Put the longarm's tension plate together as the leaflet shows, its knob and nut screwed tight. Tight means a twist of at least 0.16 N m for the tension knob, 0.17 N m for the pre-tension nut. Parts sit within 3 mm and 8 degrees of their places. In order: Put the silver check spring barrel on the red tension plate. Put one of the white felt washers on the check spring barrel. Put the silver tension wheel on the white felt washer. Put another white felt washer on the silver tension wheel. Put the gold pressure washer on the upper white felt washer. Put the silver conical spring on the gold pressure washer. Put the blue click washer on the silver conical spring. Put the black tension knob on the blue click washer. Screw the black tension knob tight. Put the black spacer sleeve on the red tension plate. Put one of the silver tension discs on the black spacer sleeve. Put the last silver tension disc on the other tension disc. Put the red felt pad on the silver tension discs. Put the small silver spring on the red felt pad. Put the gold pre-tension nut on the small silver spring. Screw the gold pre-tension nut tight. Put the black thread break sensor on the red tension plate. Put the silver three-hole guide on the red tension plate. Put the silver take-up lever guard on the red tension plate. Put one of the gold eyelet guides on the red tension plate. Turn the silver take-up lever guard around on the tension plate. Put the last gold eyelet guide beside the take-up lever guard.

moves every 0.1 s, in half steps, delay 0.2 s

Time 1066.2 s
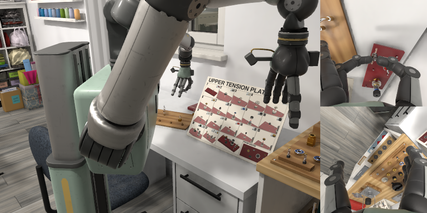C522 R570565408500600500512500599126t500425645i523574647m500574647r477574647e506500368 L535631650500600500561500579007t500515629i523406637m500490631r477409638e495531585

L580504485502478498500
L566506488502482500500
L540516493500488500500
L516526495
L502526498t500498500m500504498r500501500
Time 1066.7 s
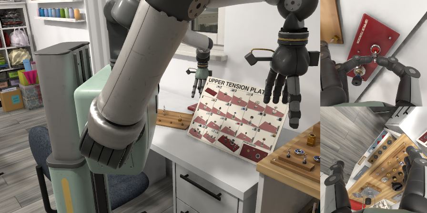C522 R570565408500600500512500599126t500425645i523574647m500574647r477574647e506499368 L558633646499600500543500590007t500515629i523406637m500490630r477409638e511538584

L498520498
hold
L498500496
hold
hold
